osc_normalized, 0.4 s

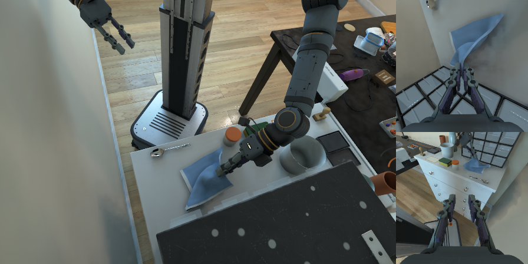R 228 -55 980, 20 88 -42, 97 -22 1, 29. L 422 388 879, 52 -40 -75, -48 59 -65, 4. Camera 655 334 1450, -48 -10 -87, -42 90 13

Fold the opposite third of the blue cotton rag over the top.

[-0.001, 0.002, 0.000, 0.000, 0.000, 0.000, 0.45, -0.107, 0.125, -0.175, -0.096, -0.009, -0.002, 0.88]
